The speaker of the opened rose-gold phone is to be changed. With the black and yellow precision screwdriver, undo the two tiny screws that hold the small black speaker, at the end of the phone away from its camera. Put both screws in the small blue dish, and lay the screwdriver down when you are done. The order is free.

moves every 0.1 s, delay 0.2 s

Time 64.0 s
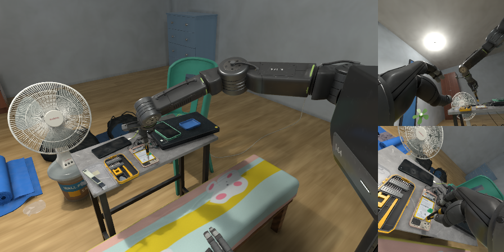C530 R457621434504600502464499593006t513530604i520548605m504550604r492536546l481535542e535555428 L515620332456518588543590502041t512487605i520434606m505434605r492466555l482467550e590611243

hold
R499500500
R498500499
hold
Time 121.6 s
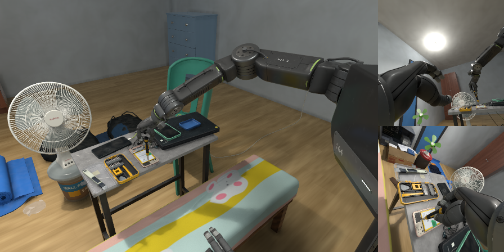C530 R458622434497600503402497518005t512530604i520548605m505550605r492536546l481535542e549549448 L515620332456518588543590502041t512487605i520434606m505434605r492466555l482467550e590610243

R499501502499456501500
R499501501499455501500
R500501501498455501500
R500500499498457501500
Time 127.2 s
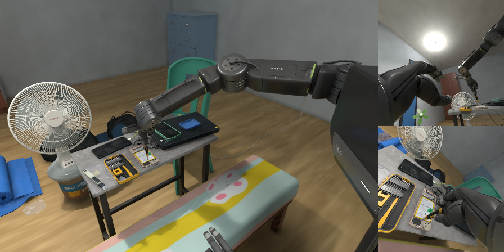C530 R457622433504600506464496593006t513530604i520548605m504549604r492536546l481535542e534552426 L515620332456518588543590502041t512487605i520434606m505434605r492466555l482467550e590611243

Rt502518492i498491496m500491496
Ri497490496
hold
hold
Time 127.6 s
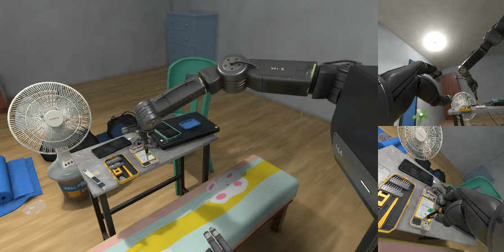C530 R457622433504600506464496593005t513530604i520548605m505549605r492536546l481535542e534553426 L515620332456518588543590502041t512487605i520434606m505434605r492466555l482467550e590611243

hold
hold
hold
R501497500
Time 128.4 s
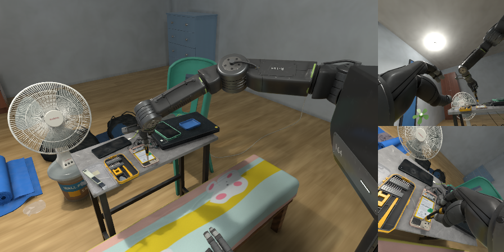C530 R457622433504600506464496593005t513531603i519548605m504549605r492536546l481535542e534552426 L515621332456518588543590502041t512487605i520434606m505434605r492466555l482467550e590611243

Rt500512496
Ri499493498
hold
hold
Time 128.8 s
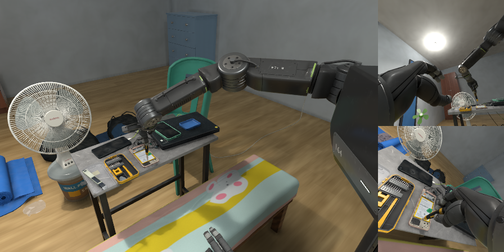C530 R457621433504600506464496593006t512530604i519548604m505549605r492536546l481535542e534552426 L515620332456518588543590502041t512487605i520434606m505434605r492466555l482467550e590611243

hold
Rt502513496m500493497
hold
hold
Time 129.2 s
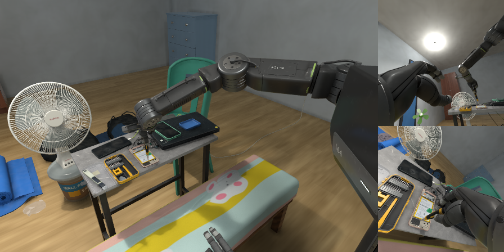C530 R457621433504600506464496593006t512530604i520547605m505549605r492536546l481535542e534552427 L515620332456518588543590502041t512487605i520434606m505434605r492466555l482467550e590611243

R501500501
R501502501
R501503501
R501503501
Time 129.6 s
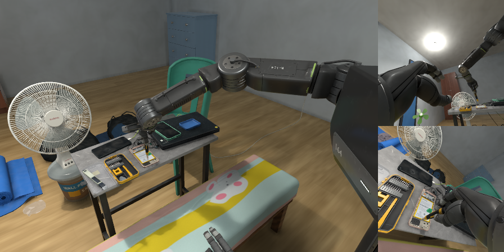C530 R457621434504600506464496593006t512530604i520548605m506550605r492536546l481535542e534552427 L515620332456518588543590502041t512487605i520434606m505434605r492466555l482467550e590611243

R501502500
R501501500
R501502500
Rt503515494i498493497m499492496
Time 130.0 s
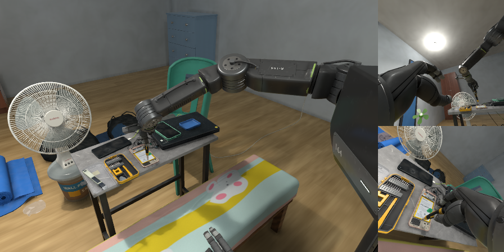C530 R457622434504600506464496593006t512530604i520547605m506550605r492536546l481535542e534552426 L515620332456518588543590502041t512487605i520434606m505434605r492466555l482467550e590611243

Rt503517493i498492496m499491495
Rt503519492i498491496m499490495
hold
hold
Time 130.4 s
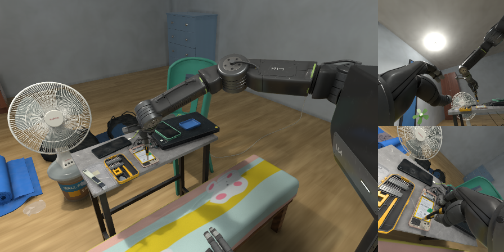C530 R457622434504600506464496593005t512530604i520548605m505549605r492536546l481535542e534553426 L515620332456518588543590502041t512487605i520434606m505434605r492466555l482467550e590611243

Ri497490496
hold
hold
R501497500
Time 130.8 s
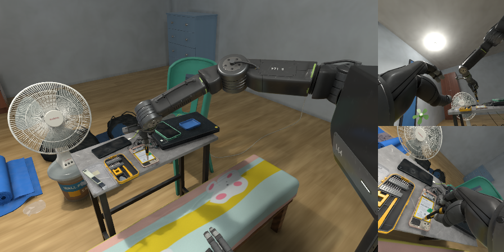C530 R457622434504600506464496593005t512531604i520548605m505549605r492536546l481535542e534553426 L515620332456518588543590502041t512487605i520434606m505434605r492466555l482467550e590611243

R502494500
R502494500
Rt502512496i499493498m500493497
R502497499
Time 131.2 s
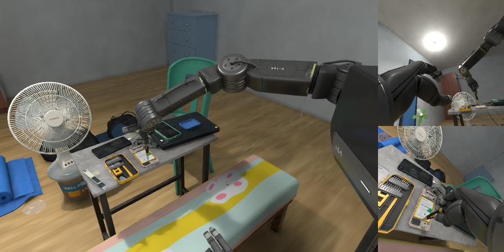C530 R457622434504600506464496593005t512531604i519548605m504549605r492536546l481535542e534552426 L515621332456518588543590502041t512487605i520434606m505434605r492466555l482467550e590611243

hold
hold
hold
hold
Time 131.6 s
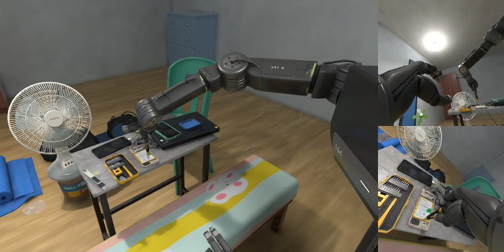C530 R458621434504600506464496593006t513530604i520548605m504549605r492536546l481535542e535552427 L515620332456518588543590502041t512487605i520434606m505434605r492466555l482467550e590611243

hold
hold
R499501501
R498502501
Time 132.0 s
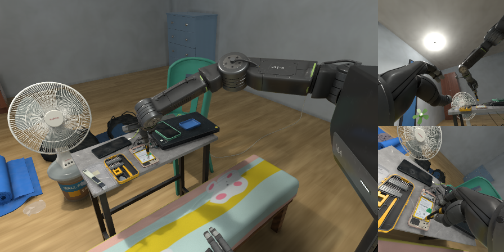C530 R458621434504600506464496593006t513530604i520548605m504549605r492536546l481535542e535551427 L515620332456518588543590502041t512487605i520434606m505434605r492466555l482467550e590611243

hold
hold
hold
hold
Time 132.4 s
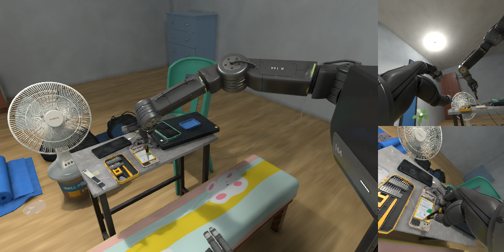C530 R457622434504600506464496593006t513530604i520548605m504549605r492536546l481535542e534552426 L515621332456518588543590502041t512487605i520434606m505434605r492466555l482467550e590611243

hold
hold
hold
R500499499
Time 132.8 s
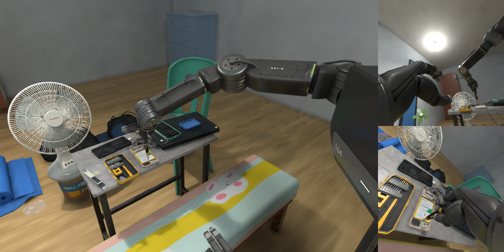C530 R457622434504600506464496593006t513530604i520548605m504549605r492536546l481535542e534552426 L515620332456518588543590502041t512487605i520434606m505434605r492466555l482467550e590611243

R500500499
R500501499
R500502500
R501502500
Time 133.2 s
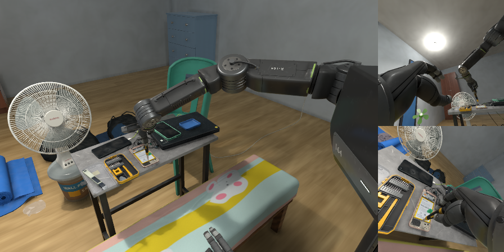C530 R457622434504600506464496593006t513530604i520548605m504549605r492536546l481535542e534553426 L515620332456518588543590502041t512487605i520434606m505434605r492466555l482467550e590611243

hold
R501501500t500512496i498492497m501493497
Rt500513495
Rt501515494i498491496m500492496
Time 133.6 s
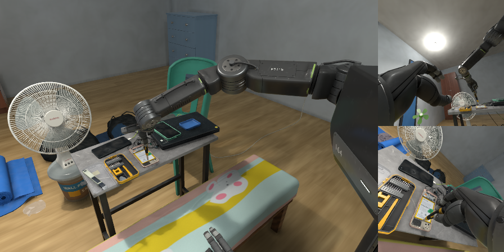C530 R457622433504600506464496593006t513530604i520548605m504549605r492536546l481535542e534553425 L515620332456518588543590502041t512487605i520434606m505434605r492466555l482467550e590611243

Rt501518493i498490496m500491496
hold
hold
Rt502518493
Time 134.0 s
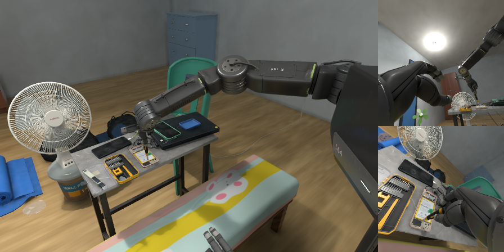C530 R456622434504600506464496593006t512530604i519548605m505549605r492536546l481535542e534553425 L515621332456518588543590502041t512487605i520434606m505434605r492466555l482467550e590611243

hold
hold
R502498500
R502495500
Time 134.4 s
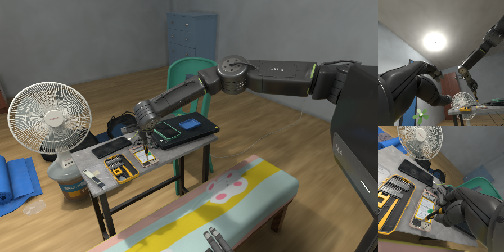C530 R457622434504600506464496593006t512530604i519548605m506549605r492536546l481535542e534553425 L515620332456518588543590502041t512487605i520434606m505434605r492466555l482467550e590611243

R502495501
Rt502512496i499493498m499493497e500495499
hold
Ri499493497
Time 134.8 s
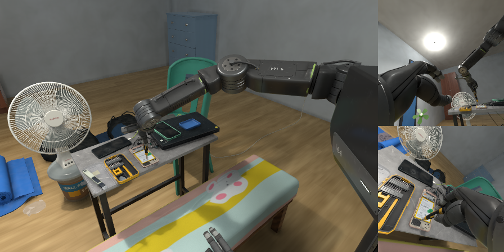C530 R457622434504600506464496593006t512530604i519548605m506550605r492536546l481535542e534553426 L515621332456518588543590502041t512487605i520434606m505434605r492466555l482467550e590611243

hold
hold
hold
hold
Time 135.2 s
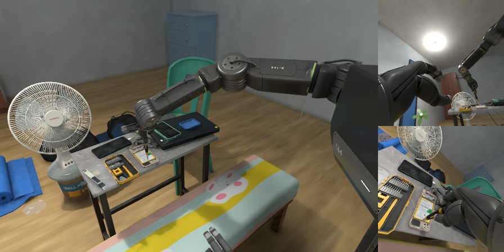C530 R457621434504600506464496593006t512530604i520548605m505549605r492536546l481535542e534552426 L515621332456518588543590502041t512487605i520434606m505434605r492466555l482467550e590611243

hold
R502500501
R503501501
R503502501
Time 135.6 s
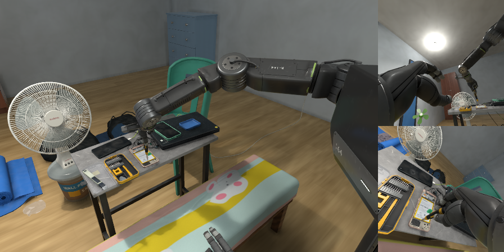C530 R457621434504600506464496593006t512530604i520548605m505549605r492536546l481535542e534551426 L515620332456518588543590502041t512487605i520434606m505434605r492466555l482467550e590611243

R502502501
R501502501
R501502500
hold
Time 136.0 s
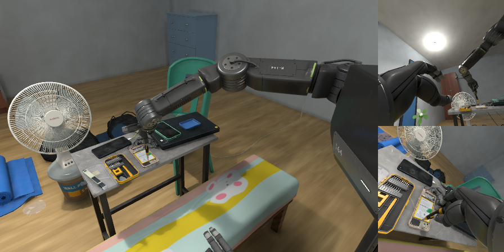C530 R457622434504600506464496593006t512530604i520548605m505549605r492536546l481535542e534552426 L515620332456518588543590502041t512487605i520434606m505434605r492466555l482467550e590611243

hold
hold
hold
hold
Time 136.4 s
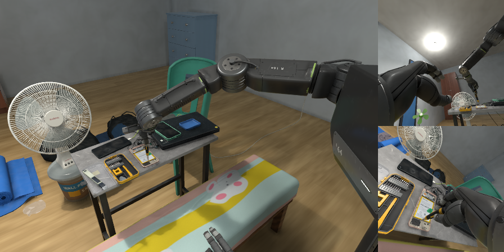C530 R457623434504600506464496593006t512530604i520548605m505549605r492536546l481535542e534552426 L515620332456518588543590502041t512487605i520434606m505434605r492466555l482467550e590611243

hold
hold
R501497500
R501494500
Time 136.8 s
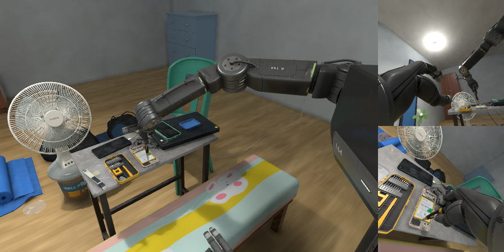C530 R457623434504600506464496593006t512530604i520548605m505549605r492536546l481535542e534552426 L515621332456518588543590502041t512487605i520434606m505434605r492466555l482467550e590611243

hold
R502496500
hold
hold
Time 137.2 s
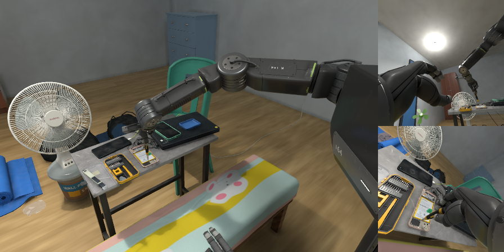C530 R457622434504600506463496593006t512530604i520548605m505549605r492536546l481535542e534552426 L515621332456518588543590502041t512487605i520434606m505434605r492466555l482467550e590611243

hold
hold
hold
hold
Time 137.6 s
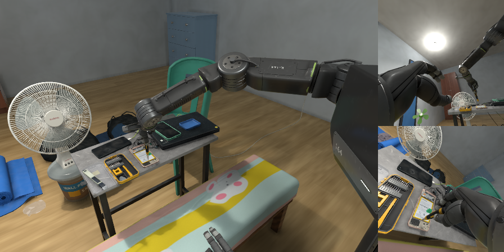C530 R457621434504600506463496593006t512530604i520548605m505549605r492536546l481535542e534551426 L515621332456518588543590502041t512487605i520434606m505434605r492466555l482467550e590611243

R501500499
R501502499
R501503499
R501503500
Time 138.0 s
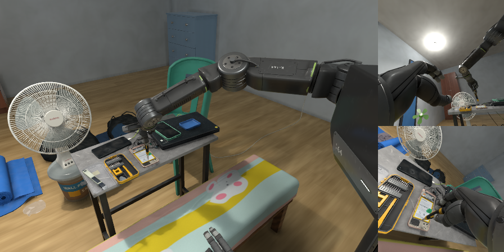C530 R457621434504600506464496593006t512530604i520548605m505549605r492536546l481535542e534551426 L515620332456518588543590502041t512487605i520434606m505434605r492466555l482467550e590611243

R501502500
R501502500
hold
Rt503515494i498492497m500492496
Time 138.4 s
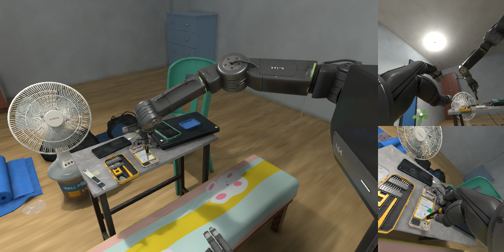C530 R457622434504600506464496593006t512530604i520548605m505549605r492536546l481535542e534552426 L515620332456518588543590502041t512487605i520434606m505434605r492466555l482467550e590611243

Rt503517493m500491495
Rt503519492i498490496m500490495
hold
hold
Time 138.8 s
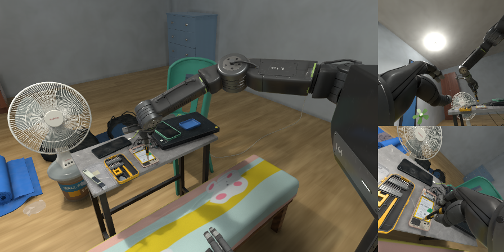C530 R457622434504600506464496593006t513530604i520548605m505549605r492536546l481535542e534552426 L515620332456518588543590502041t512487605i520434606m505434605r492466555l482467550e590611243

Ri497490496
hold
hold
R501501499500486500500
